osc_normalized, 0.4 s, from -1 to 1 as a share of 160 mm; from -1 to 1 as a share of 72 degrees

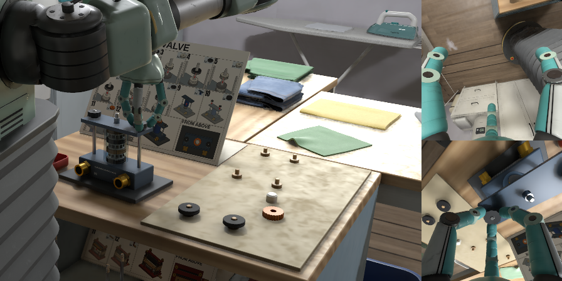R 491 -200 1018, 0 0 -100, 100 8 0, 25, tips 0 -20 147, 18 12 146, -17 10 147. L 360 275 1176, 0 0 -100, 0 -100 0, 142, tips 0 82 147, 71 -41 147, -71 -41 147. Base. Camera -763 -519 1429, 94 12 -33, 15 -99 7

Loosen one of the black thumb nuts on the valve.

[0.001, 0.002, 0.003, 0.000, 0.000, 0.000, 0.52, 0.000, -0.045, 0.006, 0.038, 0.026, 0.009, -0.044, 0.029, 0.010, 0.000, 0.000, 0.000, 0.000, 0.000, 0.000, -1.00, 0.000, 0.000, 0.000, 0.000, 0.000, 0.000, 0.000, 0.000, 0.000, 0.000, 0.000, 0.000]
